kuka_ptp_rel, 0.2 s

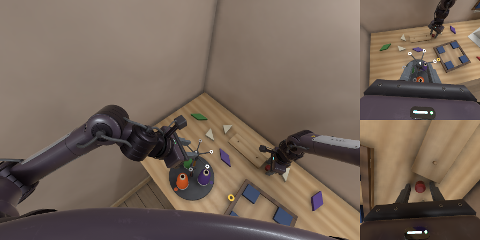R joints 66 46 -125 63 -35 6 -140, 438 -409 16, 0 0 -100, 97 -25 0, 50. L joints 27 42 -45 135 -67 -38 -100, 359 -8 332, 32 -58 -75, -88 -48 0, 37. Torso joints 931. Base. Camera 127 5 830, 57 5 -82, 8 -100 0

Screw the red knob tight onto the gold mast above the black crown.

R: PTP_REL {A1 -0.01, A2 -0.03, A3 0.01, A4 -0.06, A5 -0.01, A6 0.07, A7 0.00}
R: GRIP(9.8)
